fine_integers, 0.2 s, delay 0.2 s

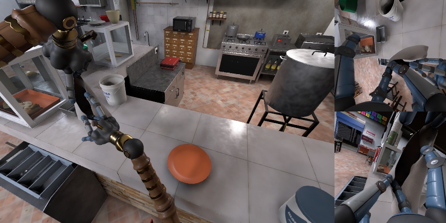R 701 -229 305, 81 57 12, 57 -73 -37, 0, tips 0 -4 181, 116 0 177, -1 11 181, -123 0 175. L 746 -248 504, 58 21 -79, -3 -96 -28, 0, tips 0 11 183, 115 0 177, -2 -5 181, -116 0 177. Camera 88 -375 771, 70 -30 -65, -40 -92 -1
70082,-22920,30484,-16954,-2015,-16989,0,0,-439,18122,11552,2,17658,-135,1094,18106,-12258,2,17499,74631,-24807,50379,-27440,1703,-8689,0,0,1056,18321,11522,0,17744,-241,-472,18143,-11569,0,17738

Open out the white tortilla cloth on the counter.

67974,-25256,31559,-18003,-4093,-16753,0,0,1314,17180,11563,2,17649,30,-1289,16620,-12845,2,17044,75736,-23472,49297,-28795,690,-8973,25,0,-1072,17150,11518,0,17748,18,1773,16874,-11568,0,17740
